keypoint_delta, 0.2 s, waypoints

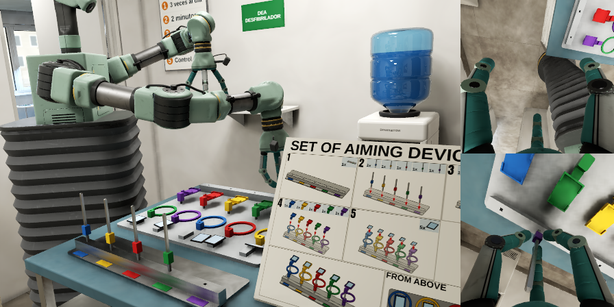R 122 330 1109, 9 99 -7, -80 11 59, 24, tips 0 -20 146, 17 10 146, -17 10 146. L -91 100 1436, 0 100 0, 6 0 -100, 142, tips 0 82 147, 71 -41 147, -71 -41 147. Base. Camera 407, -1 21 98, 100 6 0

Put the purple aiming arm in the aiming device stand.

R499510500498499503505499497t500502500i499499501m501500501 L500500500500500500500500500 B500500500
